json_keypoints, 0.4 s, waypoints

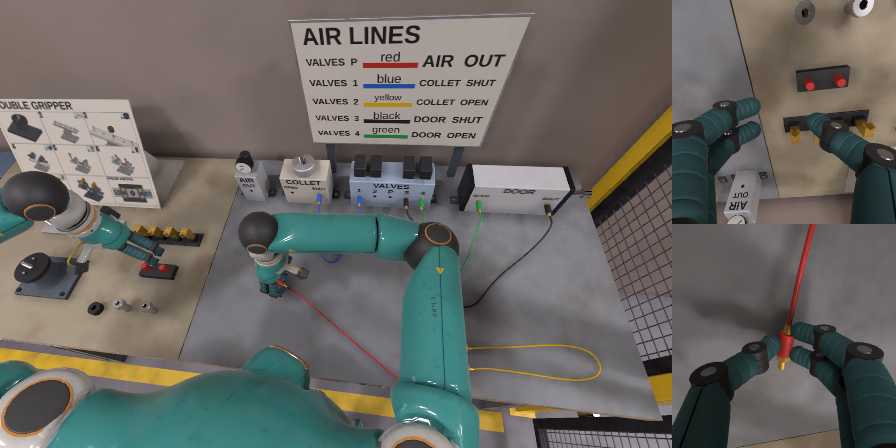R 364 53 31, 1 7 -100, -97 25 1, 7, tips 0 -11 146, 12 14 147, -12 12 147. L 348 321 164, 10 -1 -99, 16 99 1, 40, tips 0 29 145, 12 -28 147, -12 -28 146. Base. Camera 106 -171 732, 51 14 -85, 13 -99 -8
{"right": {"points": [363.9, 44.1, 151.1, 377.5, 49.3, 31.2, 351.5, 56.0, 31.6], "thumb": [0.0, -11.0, 146.1], "index": [11.5, 14.1, 147.2], "middle": [-11.5, 11.8, 147.0]}, "left": {"points": [335.9, 321.9, 283.5, 352.9, 350.1, 164.3, 343.1, 291.1, 164.0], "thumb": [0.0, 29.0, 145.2], "index": [11.5, -27.9, 146.6], "middle": [-11.5, -27.9, 146.5]}, "base": [0.0, 0.0, 0.000]}

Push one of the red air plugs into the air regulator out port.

{"right": {"points": [423.6, 99.9, 170.5, 429.5, 116.2, 51.3, 414.4, 129.0, 54.0], "thumb": [0.0, -4.6, 143.8], "index": [11.5, 10.0, 145.8], "middle": [-11.5, 4.8, 144.1]}, "left": {"points": [335.8, 322.1, 283.4, 352.9, 350.1, 164.2, 343.1, 291.2, 163.9], "thumb": [0.0, 29.1, 145.2], "index": [11.5, -28.4, 146.5], "middle": [-11.5, -27.6, 146.4]}, "base": [0.2, -0.1, 0.001]}
